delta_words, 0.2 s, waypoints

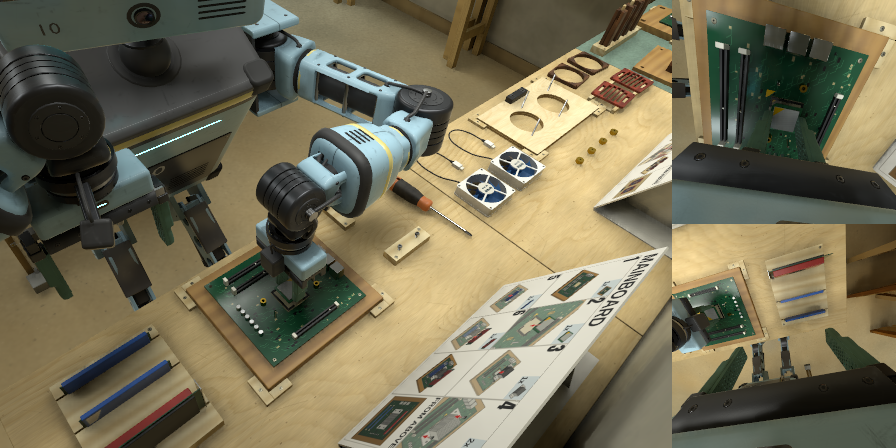R -213 455 332, 0 100 0, -74 0 -67, 110. L -22 667 449, 0 100 0, 68 0 -74, 32. Base. Camera 721, 6 75 66, 100 -8 0

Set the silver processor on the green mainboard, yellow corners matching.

R right 0 L down 2 tipaway 0 close 5 B500500500
